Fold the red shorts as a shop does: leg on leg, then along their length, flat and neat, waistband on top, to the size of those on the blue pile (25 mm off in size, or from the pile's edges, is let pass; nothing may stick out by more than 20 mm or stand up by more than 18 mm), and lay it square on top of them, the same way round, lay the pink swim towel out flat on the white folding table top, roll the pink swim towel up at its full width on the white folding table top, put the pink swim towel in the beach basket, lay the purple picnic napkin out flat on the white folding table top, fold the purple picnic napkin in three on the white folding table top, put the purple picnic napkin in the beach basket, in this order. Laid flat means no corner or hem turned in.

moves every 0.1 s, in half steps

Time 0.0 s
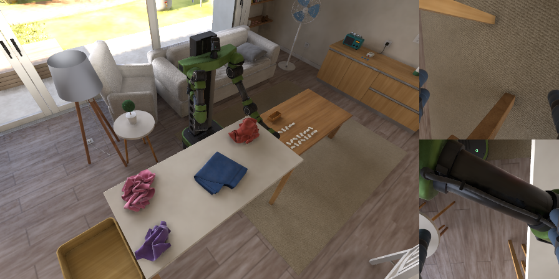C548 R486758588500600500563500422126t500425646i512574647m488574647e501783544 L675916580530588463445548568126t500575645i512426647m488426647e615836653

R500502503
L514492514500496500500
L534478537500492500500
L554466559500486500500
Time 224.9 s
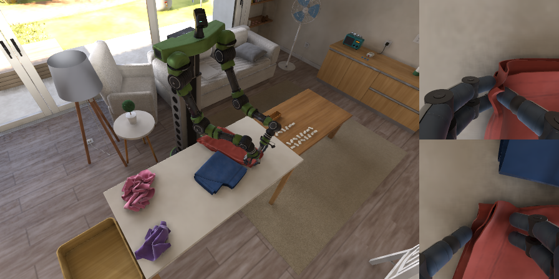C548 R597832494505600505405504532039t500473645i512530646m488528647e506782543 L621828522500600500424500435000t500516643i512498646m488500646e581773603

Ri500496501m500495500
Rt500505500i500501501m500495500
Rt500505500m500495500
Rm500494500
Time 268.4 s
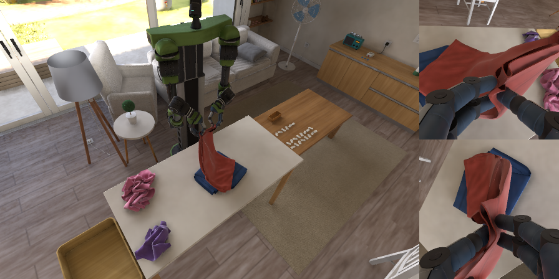C548 R503743483534592483407536511000t500498644i512514645m488514646e462772541 L526753511493562422407467483000t500516643i512500645m488502645e550777631

R535444493502500499500 L539454497502510506500
R533444494 L539454497502510506500
R533444494 L539454497502510506500
R532446492 L539454497502510506500
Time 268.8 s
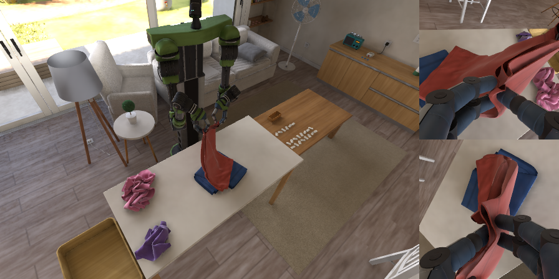C548 R508734482535592484408537511000t500498644i512514645m488514646e467767532 L531745509486562423408464488000t500516643i512500645m488502645e550777622

R534448488 L538454493500504503500
R533450484497500500500 L539456487500498500500
R535452480 L536458484500494497500
R533454477 L536458481501492494500
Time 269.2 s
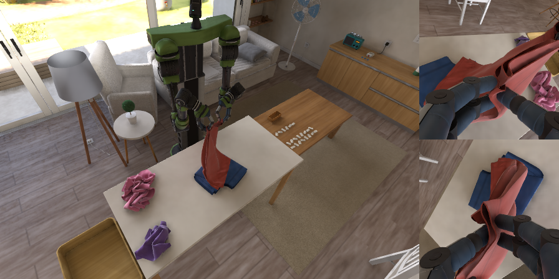C548 R514727479535592483408537511000t500498644i512514645m488514646e472762524 L536737507486562422408463488000t500516643i512500645m488502645e553776613

R534454476499500498500 L536458481501492494500
R534454476499502498500 L536458481499490493500
R534452476 L536458481501490494500
R533452477497502500500 L536458481499490493500
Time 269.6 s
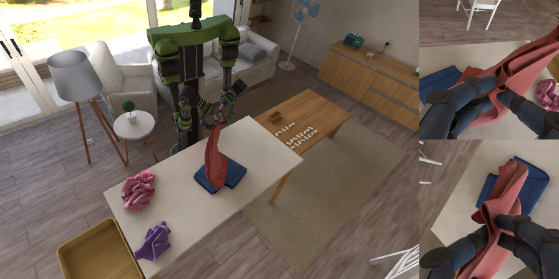C548 R519720475535592483408538512000t500498644i512514645m488514646e477756517 L541730503492562422407467483000t500516643i512500645m488502645e555774603

R534452478496500498500 L538458483501490494500
R534454476 L536458481501492494500
R534454476 L536458481501490494500
R534454476 L536458481499490493500
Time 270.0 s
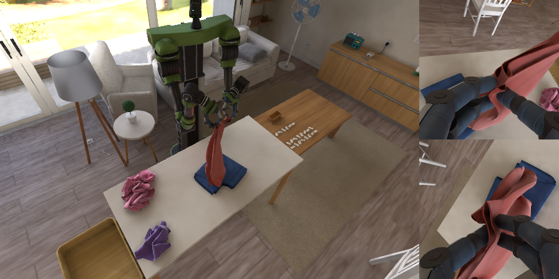C548 R524712471536591481408538511000t500498644i512514645m488514646e482750512 L546723499498562421407470479000t500516643i512500645m488502645e558771593

R533452477497502500500 L536458481499490493500
R535454477496502498500 L538458483498492494500
R541460478 L543466484499494496500
R549470479496500498500 L552474482
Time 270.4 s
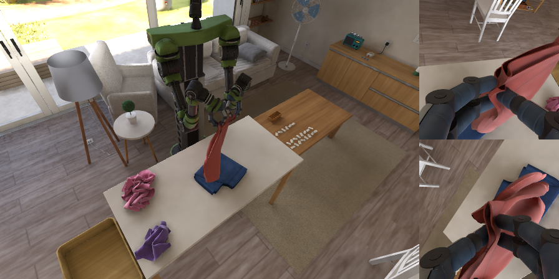C548 R530706467537591480409539511000t500498644i512514645m488514646e487744507 L552717496503561421407472475000t500516643i512500645m488502645e561767585

R552478479496500498500 L556482481
R555480479495500497500 L558486480
R555482479 L561488480
R556480481495500497500 L559488481
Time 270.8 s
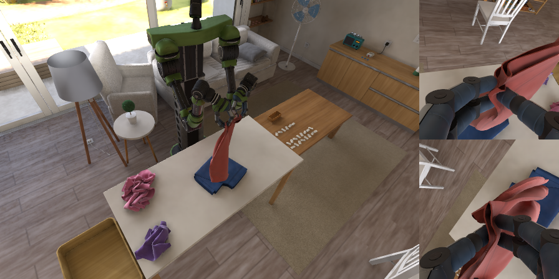C548 R538703464538590478409541510000t500498644i512514645m488514646e492741507 L560714492503561421407473475000t500516643i512500645m488502645e566764581

R556480481 L559488481
R558482480495500497500 L558488480
R558482480 L558486480
R557482478495500497500 L558488480
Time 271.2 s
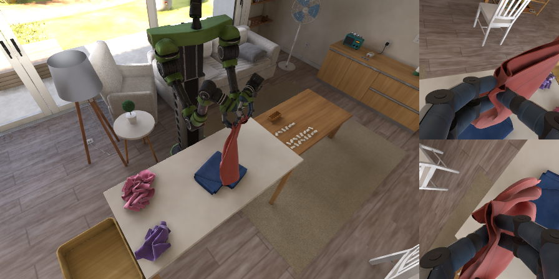C548 R546701460539589477410542510000t500498644i512514645m488514646e497737507 L567712489503561421407473475000t500516643i512500645m488502645e571760578

R557480478495500497500 L558486480
R557482478495500497500 L558488480
R553488476495500497500 L555494477
R550498473495502497500 L553504473
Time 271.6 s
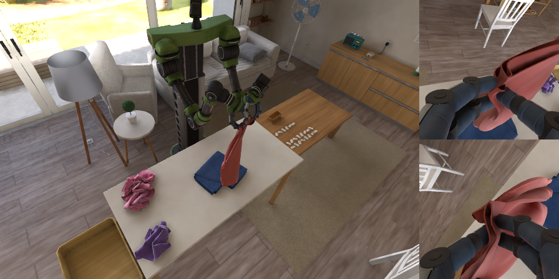C548 R556698456540588474410544509000t500498644i512514645m488514646e501734507 L577710484503561421407473475000t500516643i512500645m488502645e577757575

R546504468493502495500 L553510471
R546506468493502495500 L552512469
R545508467493502495500 L549512469
R546508468493502495500 L549512469
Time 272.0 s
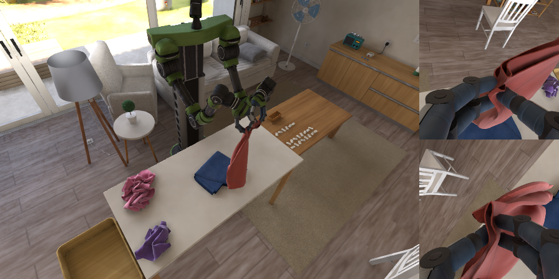C548 R563699451542586471411546508000t500498644i512514645m488514646e503733507 L584711479503561421407473475000t500516643i512500645m488502645e580755574

R546508468493502495500 L550512470
R546510468492500493500 L550512470
R545510467492500493500 L549512469
R544510468493500495500 L549512469
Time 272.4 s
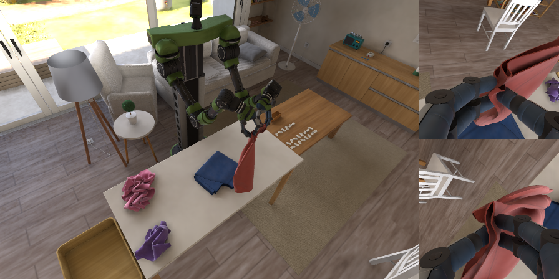C548 R570701445544584469413549507000t500498644i512514645m488514646e504732508 L592713473503561421407473475000t500516643i512500645m488502645e583753572

R544510468493502495500 L549514469
R543510471493502495500 L546514471
R535520477 L537524479
R524530486495502497500 L526534487
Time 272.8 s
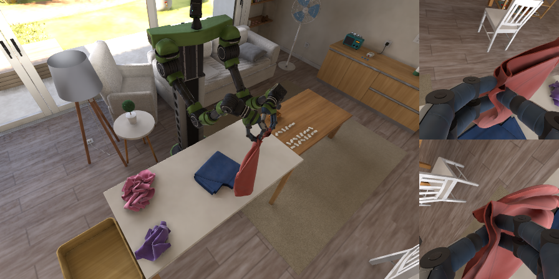C548 R577703440546582466414550506000t500498644i512514645m488514646e506731508 L598716468503561421407473475000t500516643i512500645m488502645e586750571

R514540492 L518544494
R509542495 L513548497
R509544495498500497500 L512548499
R510542497 L512546499
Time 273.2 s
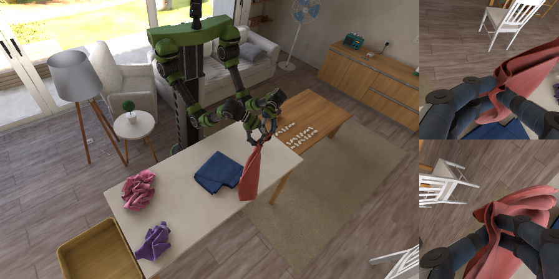C548 R578710439547581465415552506000t500498644i512514645m488514646e505735510 L600723467504561421407473475000t500516643i512500645m488502645e585752573

R507532499 L510534500
hold
hold
R501500502
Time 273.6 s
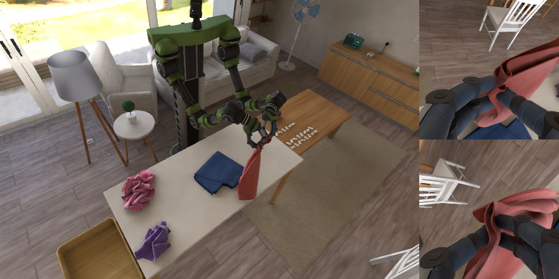C548 R579714439547581464415552506000t500498644i512514645m488514646e504737512 L600726467504561421407473475000t500516643i512500645m488502645e584754574

hold
hold
hold
hold
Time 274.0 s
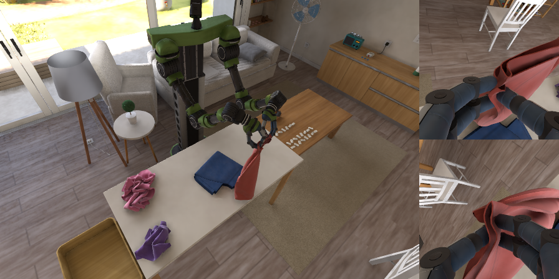C548 R579714439547581464415552506000t500498644i512514645m488514646e504737512 L600726467504561421407473475000t500516643i512500645m488502645e584754574

hold
hold
hold
hold
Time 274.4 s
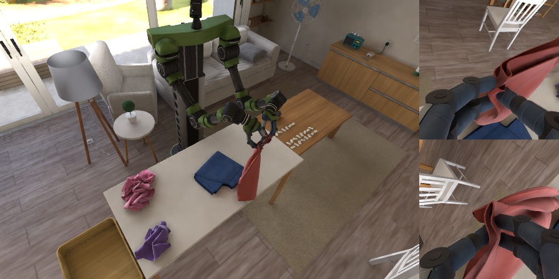C548 R579714439547581464415552506000t500498644i512514645m488514646e504737512 L600726467504561421407473475000t500516643i512500645m488502645e584754574

hold
hold
hold
hold
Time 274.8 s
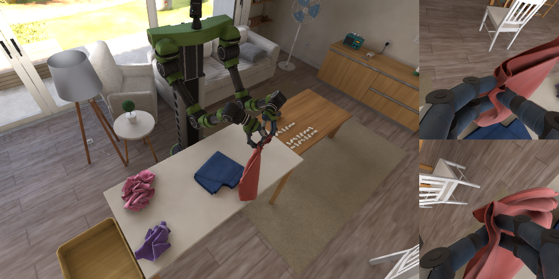C548 R579714439547581464415552506000t500498644i512514645m488514646e504737512 L600726467504561421407473475000t500516643i512500645m488502645e584754574

hold
hold
hold
hold
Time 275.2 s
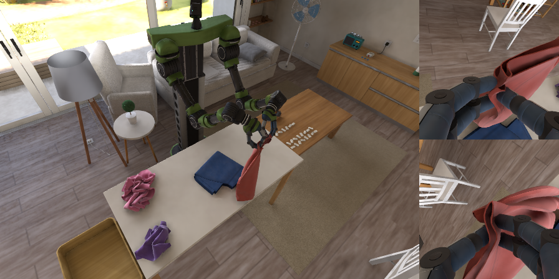C548 R579714439547581464415552506000t500498644i512514645m488514646e504737512 L600726467504561421407473475000t500516643i512500645m488502645e584754574

hold
hold
hold
hold
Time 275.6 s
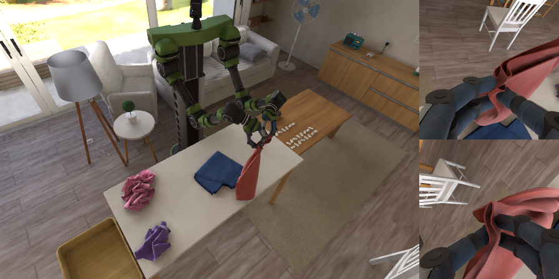C548 R579714439547581464415552506000t500498644i512514645m488514646e504737512 L600726467504561421407473475000t500516643i512500645m488502645e584754574

hold
hold
hold
hold
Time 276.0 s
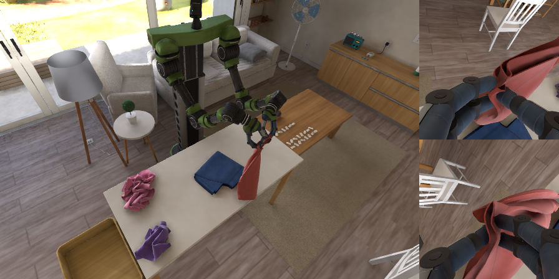C548 R579714439547581464415552506000t500498644i512514645m488514646e504737512 L600726467504561421407473475000t500516643i512500645m488502645e584754574

hold
hold
hold
hold
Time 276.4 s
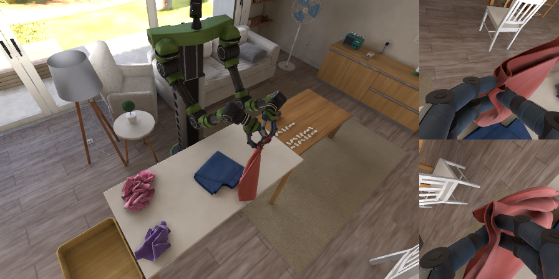C548 R579714439547581464415552506000t500498644i512514645m488514646e504737512 L600726467504561421407473475000t500516643i512500645m488502645e584754574

hold
hold
hold
hold
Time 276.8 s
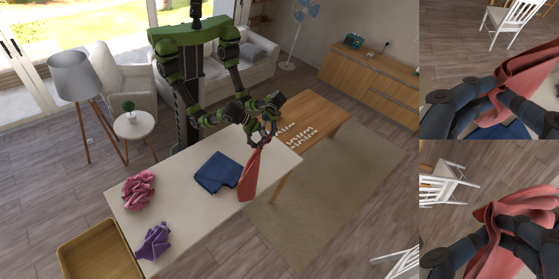C548 R579714439547581464415552506000t500498644i512514645m488514646e504737512 L600726467504561421407473475000t500516643i512500645m488502645e584754574

hold
hold
hold
hold
